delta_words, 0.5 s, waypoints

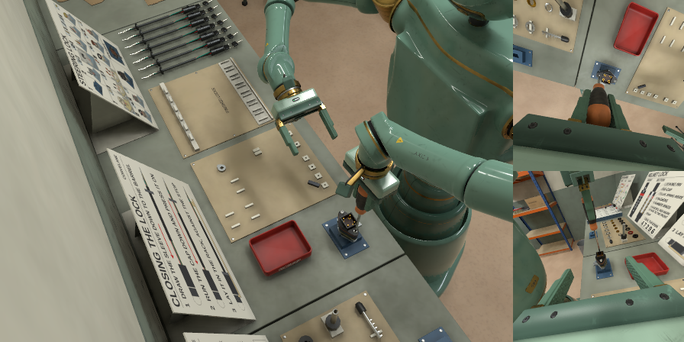R 93 923 716, 41 35 -84, -90 -1 -44, 95. L 184 889 534, 0 100 1, -52 -1 85, 29. Base. Camera 1919, -4 82 57, 100 5 0

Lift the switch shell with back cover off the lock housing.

R right 0 L up 7 ccw 18 close 29
